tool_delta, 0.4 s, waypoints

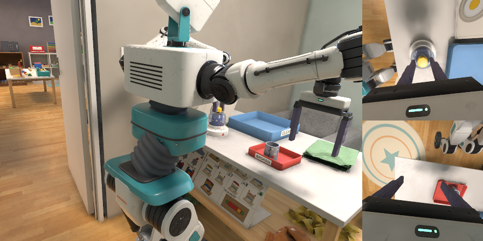R 448 296 711, 0 100 0, -59 0 80, 128. L 213 324 1191, 0 100 0, 72 0 69, 48. Base. Camera 460, 2 32 95, 100 -5 0

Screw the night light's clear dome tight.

R500500500 L500500500500500488500 B500500500
